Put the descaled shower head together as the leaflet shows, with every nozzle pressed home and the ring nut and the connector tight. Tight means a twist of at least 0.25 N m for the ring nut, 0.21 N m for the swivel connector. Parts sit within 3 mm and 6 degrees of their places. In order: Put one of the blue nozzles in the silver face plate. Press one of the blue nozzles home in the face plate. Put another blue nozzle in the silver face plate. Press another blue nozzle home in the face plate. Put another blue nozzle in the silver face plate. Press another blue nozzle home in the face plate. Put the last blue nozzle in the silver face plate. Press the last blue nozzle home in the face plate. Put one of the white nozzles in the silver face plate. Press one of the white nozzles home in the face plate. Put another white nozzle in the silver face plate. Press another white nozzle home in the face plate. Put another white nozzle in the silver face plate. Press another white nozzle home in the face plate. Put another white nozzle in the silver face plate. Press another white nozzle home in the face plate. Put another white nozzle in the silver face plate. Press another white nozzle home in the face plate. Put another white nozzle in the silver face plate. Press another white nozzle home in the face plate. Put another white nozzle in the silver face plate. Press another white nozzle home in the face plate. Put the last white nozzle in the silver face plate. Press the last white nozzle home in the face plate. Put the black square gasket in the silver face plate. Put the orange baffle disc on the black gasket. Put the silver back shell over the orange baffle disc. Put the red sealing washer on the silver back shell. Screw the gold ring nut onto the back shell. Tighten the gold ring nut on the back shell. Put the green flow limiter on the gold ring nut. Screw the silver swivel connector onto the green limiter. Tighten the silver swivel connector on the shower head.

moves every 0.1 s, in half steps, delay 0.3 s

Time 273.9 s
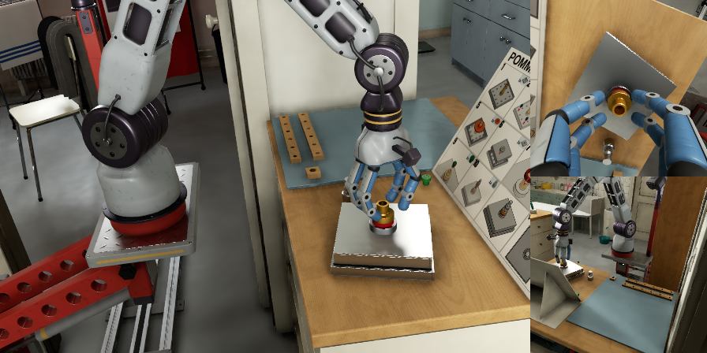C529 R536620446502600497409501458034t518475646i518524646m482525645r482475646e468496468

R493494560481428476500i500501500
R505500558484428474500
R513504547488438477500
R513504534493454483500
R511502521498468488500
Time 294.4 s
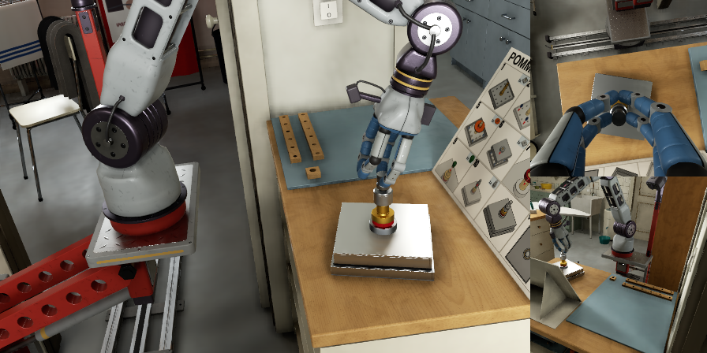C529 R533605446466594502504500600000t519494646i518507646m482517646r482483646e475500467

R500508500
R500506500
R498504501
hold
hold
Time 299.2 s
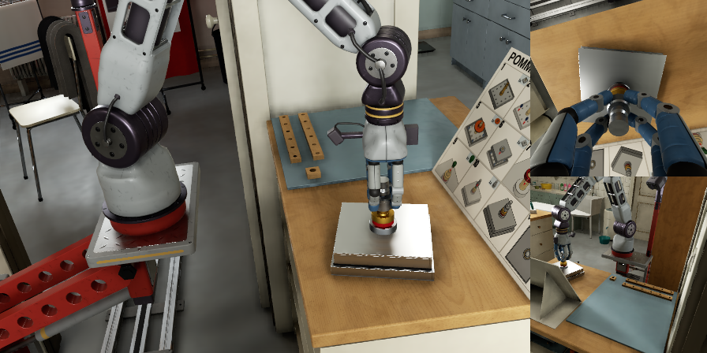C529 R537619445500600500522500598014t519485647i518515646m482512646r482492647e467496468

R499500503500608500500
R499498503499608498500
R499500503497608499500
R499500503500608500500
R502500504500610500500
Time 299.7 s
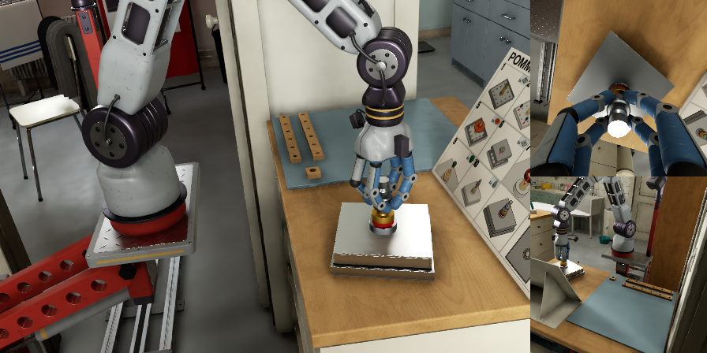C529 R536619445500600500594500535011t519486646i518513646m482508645r482493646e468496468

R502500504499610498500
R502500504499608498500
R504500503499608498500
R504500503500608500500
R504500503499608498500
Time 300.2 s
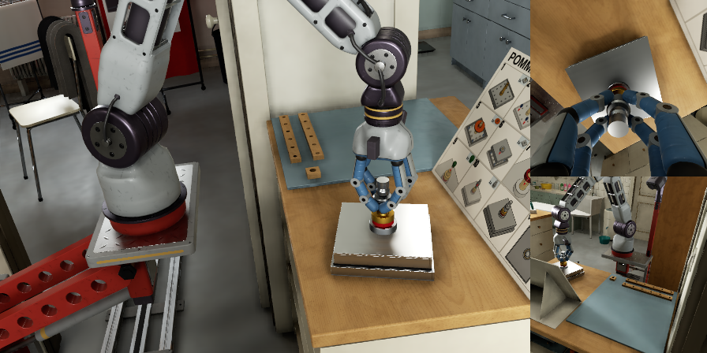C529 R536619445500600500580500440011t519486646i518513646m482508645r482493646e467496468

R505500502497608499500
R505500502497608499500
R504500500499608498500
R504500500499608498500
R504500500499608498500
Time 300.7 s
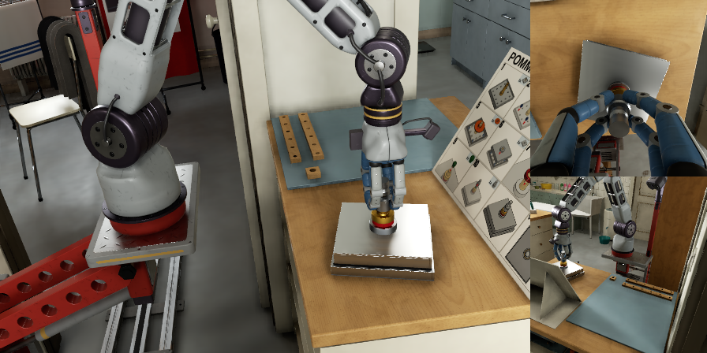C529 R536619445499600500493500400011t519487646i518514646m482508645r482493646e467496468

R504500498499608498500
R504500498499610498500
R504500498500610500500
R503500496500600500500
R501500497497564499500
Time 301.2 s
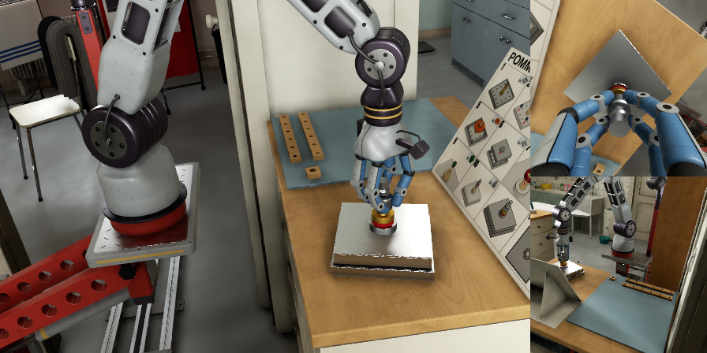C529 R536619446500600500413500452011t519487646i518514646m482508645r482493646e467496468

hold
R501500497500504500500t499509497i500487495m500493497r500510496
hold
hold
R501498497t500506497i500490496m500495497r500507496
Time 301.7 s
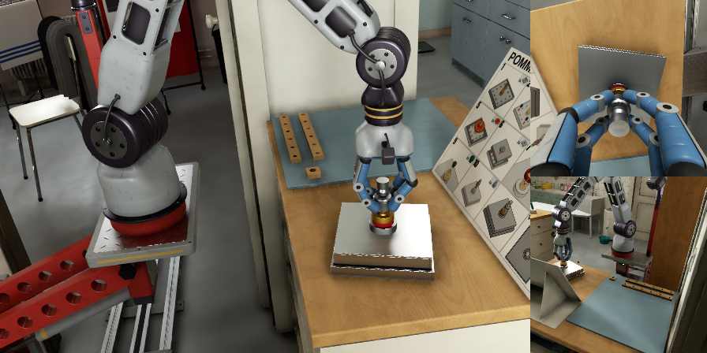C529 R536619446500600500400500508011t519487646i518514646m482508645r482493646e467496468

Rt500502499i500497499m500498499r500502499
Rt500499500i500501500m500500501r500499500
Rm500501500
R500498496t500499500r500499500
R500498496500492500500t500499500i500501500m500501500r500499500
R501498497500450500500t500497500i500503500m500503500r500497500
R501498497500404500500t500493500i500507500m500511501r500490500
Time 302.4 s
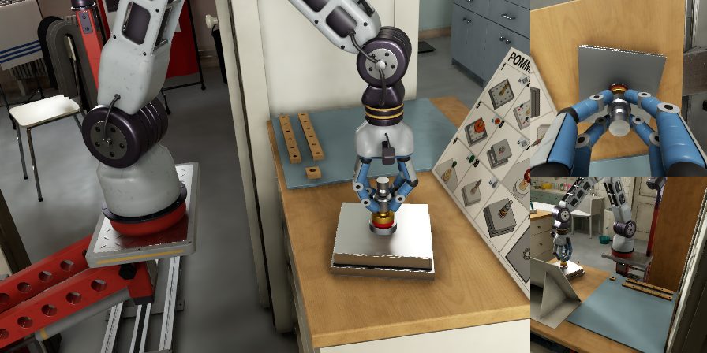C529 R536619446500600500400500508014t519485646i518516646m482509646r482492646e467496468

R500498496500382500500t500492500i500509500m500515501r500484500
R500500496500378500500t500496500i500506500m500516501r500485499
R500500500501378502500i500501500m500507500r500493500
R500500500501378502500i500498500m500501500r500499500
R500500500503378501500m500497500r500502501
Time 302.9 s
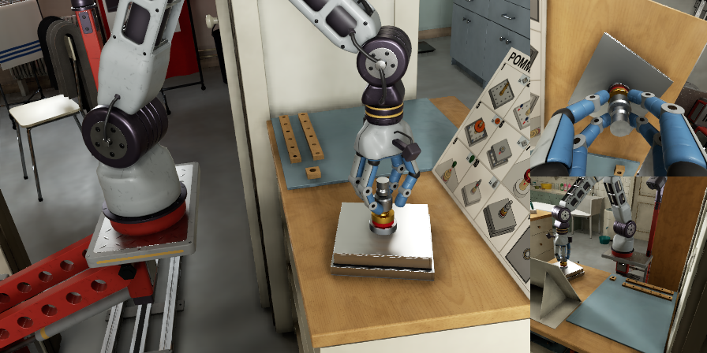C529 R536619445500600500412500453028t519479646i518522647m482518646r482483647e467496468

R500500500503378501500
R500500500502380499500i500499500
R500500500500380500500
R500500500500378500500
R500500500501378502500
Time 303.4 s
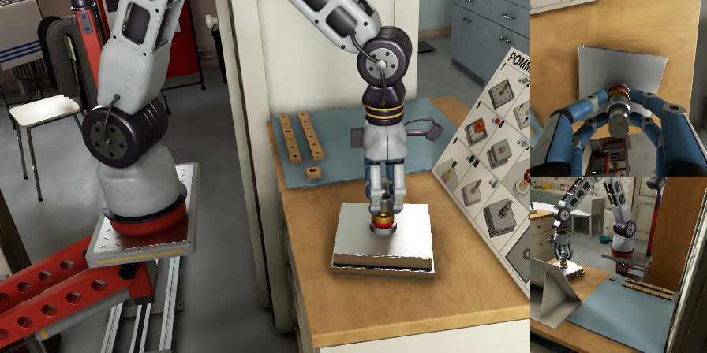C529 R536619445500600500505500400029t519477646i518523647m482523646r482477647e467496468

R500500500501380502500
R500500500501380502500
R500500500503378501500
R500500500503378501500
R500500500500380500500
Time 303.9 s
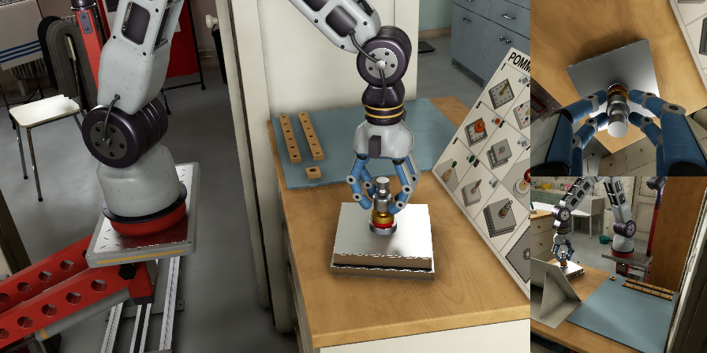C529 R536619445500600500592500460029t519478646i518522647m482522646r482478647e467496468

R500500500500380500500
R500500500501378502500
R500500500501378502500
R500500500501380502500
R500500500500380500500
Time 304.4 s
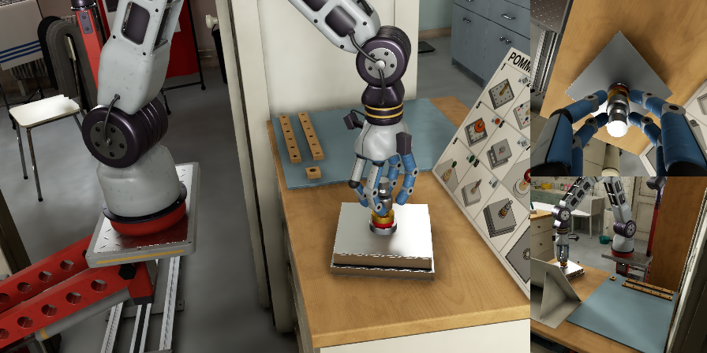C529 R536619445500600500576500565029t519478646i518522647m482522646r482478647e467496468

R500500500502378499500
R500500500503378501500
R500500500501380502500
R500500500500388500500
R500500500500428500500
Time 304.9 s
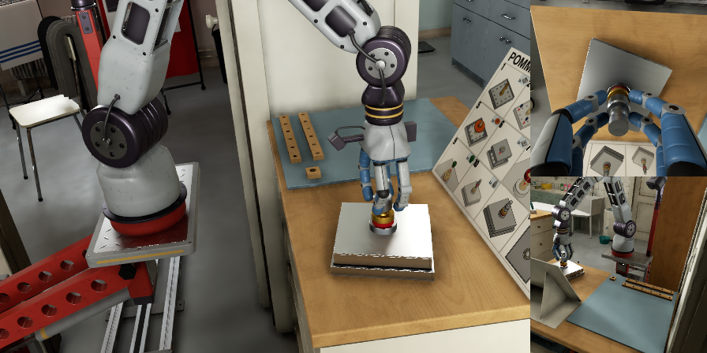C529 R536619445500600500474500597029t519478646i518522647m482522646r482478647e467496468

hold
R500500500500496500500
hold
hold
Rt500501500i500498500m500499500r500503500
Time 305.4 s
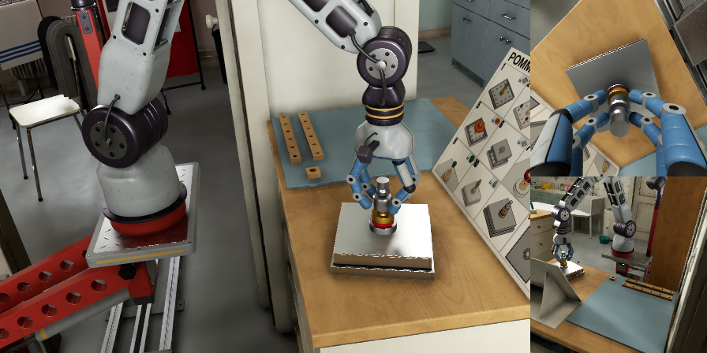C529 R536619445500600500414500552029t519478646i518522647m482522646r482478647e467496468

R500502500t500505500i500495500m500496500r500506500
Rm500496500
Rt500505500i500495500m500496500r500506499
Rt500505500i500495500m500496500r500506499
Rt500505500i500495500m500496500r500505500
Rt500505500i500499500m500496500r500505500
Rt500505500m500496500r500499500
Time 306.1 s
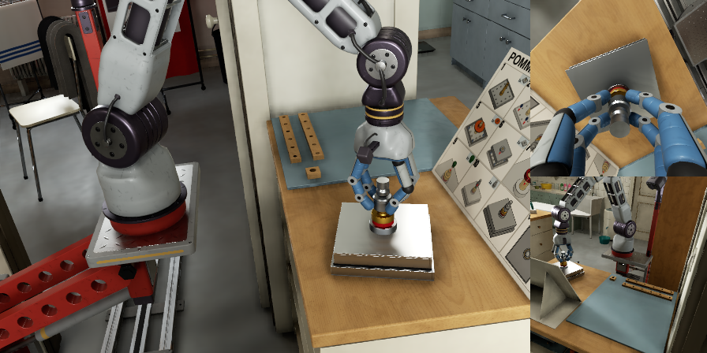C529 R536619445500600500414500552019t519483646i518517647m482518646r482484647e467496468

Rt499500500m500495500
R498500501500508500500t499502499i500493498m500496499r500506498
R500500500500546500500t500505497i500488496m500492496r500512496
R500500500500588500500t500510496i500485494m500488494r500516494
R500500500499608498500i500487495m500489495
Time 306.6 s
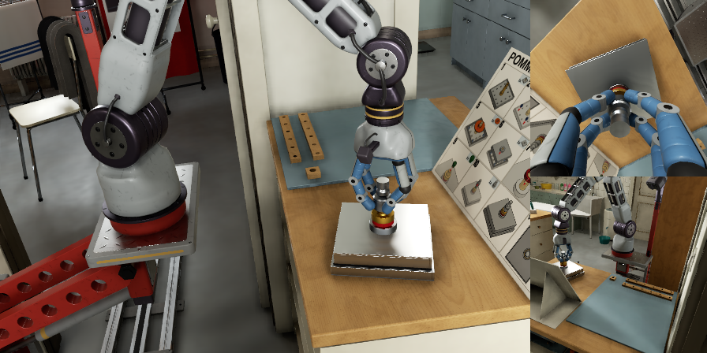C529 R536619445500600500415500552012t519488647i518516647m482514647r482486647e467496468

R500500500497612499500
R501500502500612500500i500487495
R501500502500612500500r500512495
R500500500500614500500
R500500500499614498500
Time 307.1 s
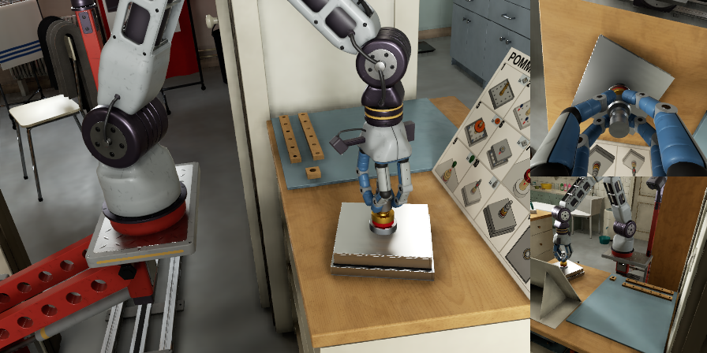C529 R536619445500600500482500598007t519489646i518513646m482512646r482490646e467496468

R501500502499612498500
R501500502500612500500
R501500502500612500500
R500500500497614499500
R501500502497614499500
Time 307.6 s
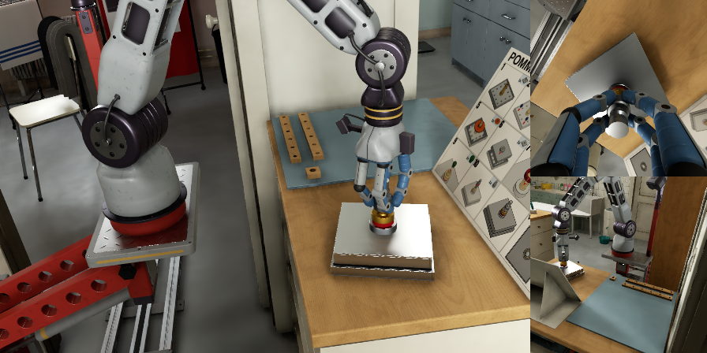C529 R536619445500600500576500565007t519489646i518512646m482511645r482490646e467496468

R503500501499612498500
R503500501499612498500
R502500499499612498500
R502500499499612498500
R503500501499614498500
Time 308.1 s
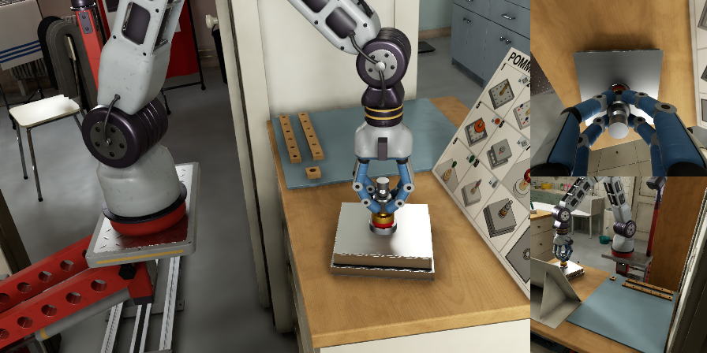C529 R536619445500600500595500468007t519489646i518512646m482511645r482490646e468496468

R503500501500614500500
R502500499500612500500
R502500499497612499500
R502500499497614499500
R502500499499614498500
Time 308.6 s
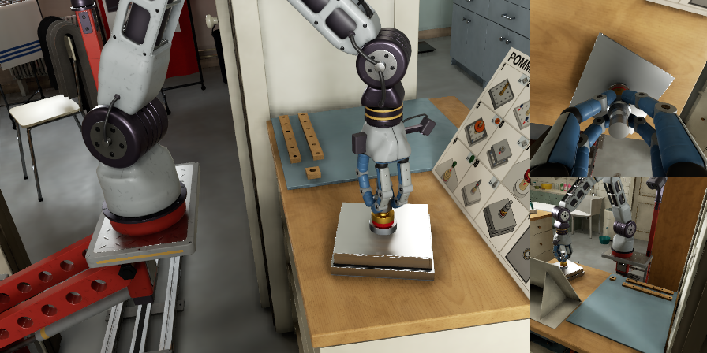C529 R536619445500600500520500402006t519490646i518512646m482511645r482490646e468496468

R502500499499612498500
R502500499498612501500
R502500499498612501500
R500500500499614498500
R500500500499606498500
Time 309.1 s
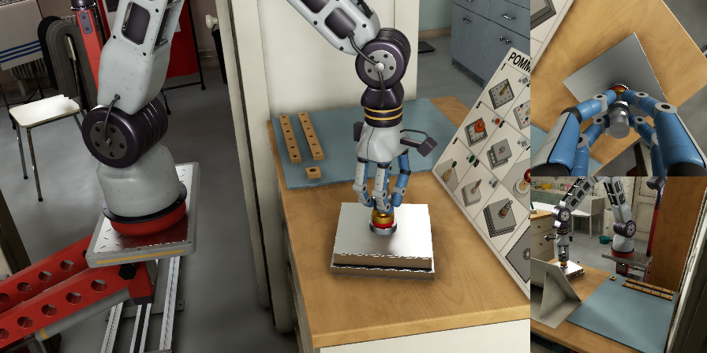C529 R536619445500600500425500433006t519490646i518512646m482512646r482490646e467496468

R500500500500566500500
R500500500500524500500
hold
hold
R500498500t500506497i500491496m500493497r500509496
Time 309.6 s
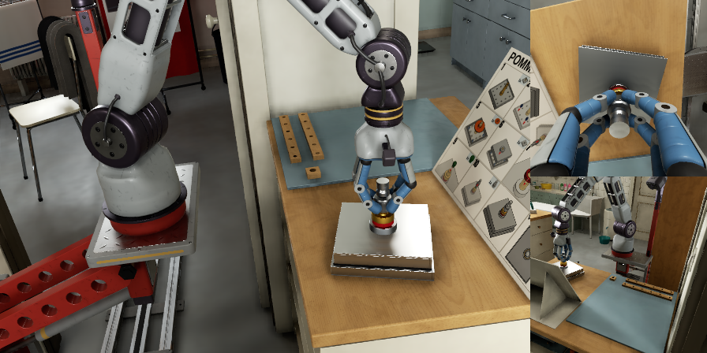C529 R536619445500600500400500509006t519490646i518512646m482512646r482490646e468496468

Rt500502499i500497499m500497499r500503499
Rt500499500i500501500m500501500r500499500
R500498500
Rt500499500m500501500
R500498500500492500500t500499500i500500499r500499500
R500498500501452502500t500497500i500502500m500503500r500497500
R500498500501406502500t499492500i500507500m500508500r500492500
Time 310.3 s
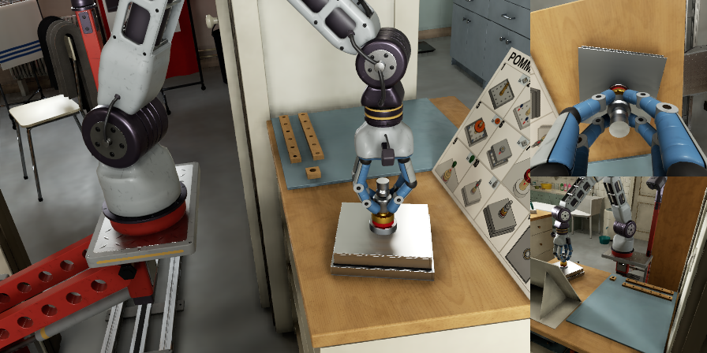C529 R536619445500600500400500509010t519488646i518514647m482513646r482488646e467496468

R500500500500384500500t499489500i500509500m500511500r500489499
R500500500500380500500t499493500i500506500r500493500
R500500500501378502500i500502500m500503500
R500500500501378502500m500499500
R500500500503378501500t500501500
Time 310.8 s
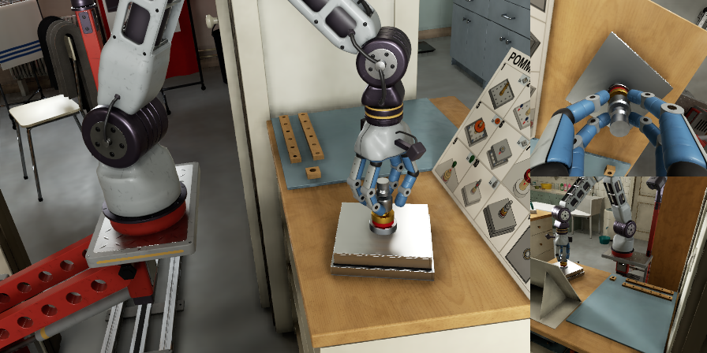C529 R536619445500600500417500444027t519478646i518522647m482522646r482480646e467496468

R500500500503380501500
R499502498500380500500
R500500500500378500500
R500500500501378502500
R500500500503380501500
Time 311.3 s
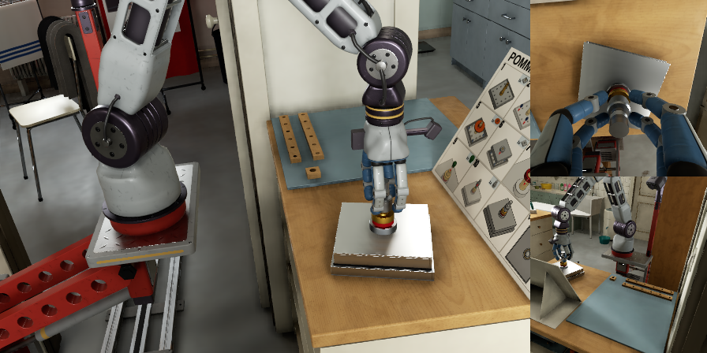C529 R536619445500600500514500401028t518478646i518522647m482522646r482478646e468496468

R500500500503380501500
R500500500500378500500
R500500500500378500500
R500500500501380502500
R500500500501380502500
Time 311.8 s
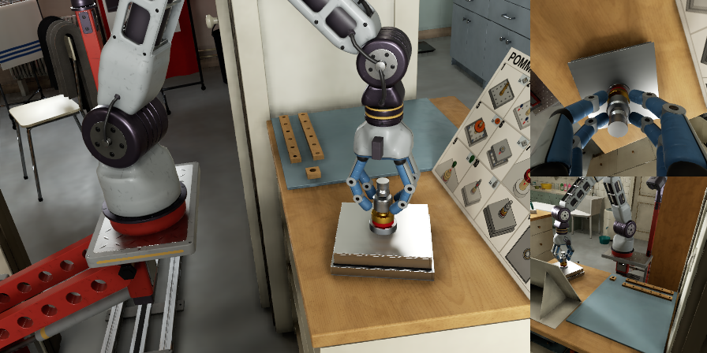C529 R536619445500600500595500470028t518478646i518522647m482522646r482478646e467496468

R500500500501378502500
R500500500503378501500
R500500500503378501500
R500500500500380500500
R500500500500380500500
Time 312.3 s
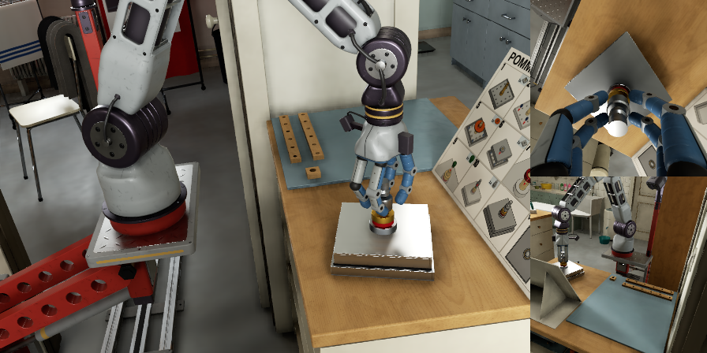C529 R536619445500600500568500573028t518478646i518522647m482522646r482478646e467496468

R500500500501378502500
R500500500501378502500
R500500500500380500500
R500500500502388499500
R500500500500428500500
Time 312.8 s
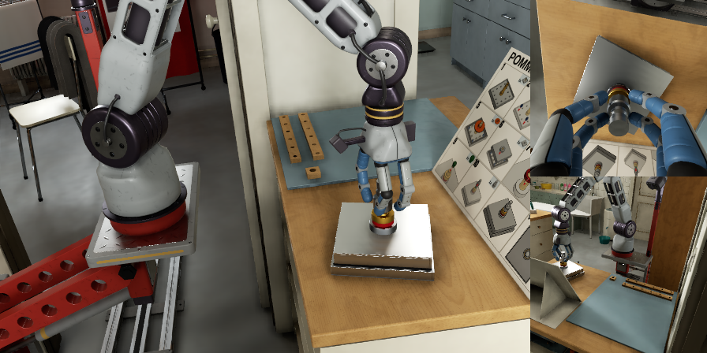C529 R536619445500600500464500593028t518478646i518522647m482522646r482478646e468496468

R500500500500472500500
hold
hold
R500502500t500501500i500498500r500501500
Rt500504500i500495500m500496500r500505500
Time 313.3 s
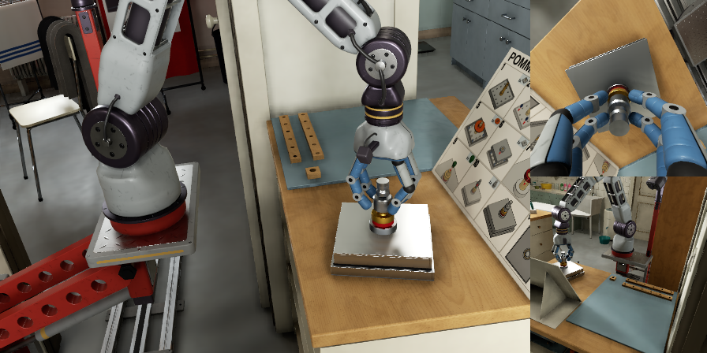C529 R536619445500600500414500551028t518478646i518522647m482522646r482478646e467496468

R500502500
Rt500504500i500495500r500505500
Rt500504500i500495500m500496500r500505500
Rt500504500i500495500r500505500
Rt500504500i500495500m500496501r500505500
Rt500504500i500500499m500496501r500505500
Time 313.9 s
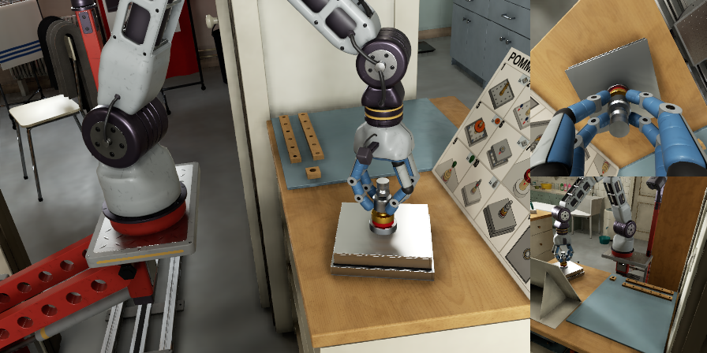C529 R536619445500600500414500552019t518482646i518517647m482519646r482482646e468496468

Rt500499500i500501499m500496500r500505500
R500500500500508500500m500494500r500506500
R500500500500546500500m500499500r500507500
R500500500500588500500r500507499
R500502500500608500500t500503499i500496499m500494498r500506497
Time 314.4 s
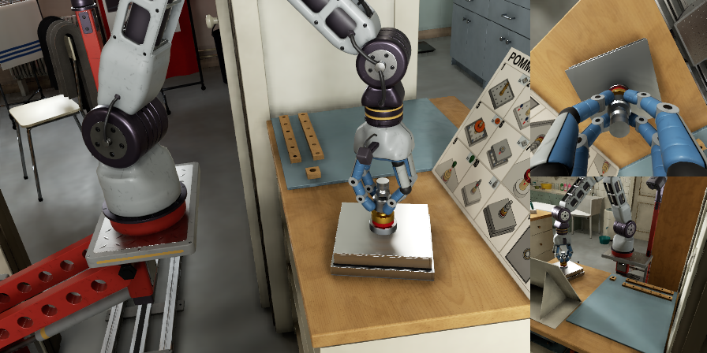C529 R536619445500600500414500552013t518486647i518516647m482514647r482488647e468496468

R497502499498614501500t500507498i500491497m500489496r500509495
R497500499498614501500t500511496i500486495m500485494r500512493
R497500499500614500500m500489495
R498500501499614498500i500487495r500512494
R498500501499612498500
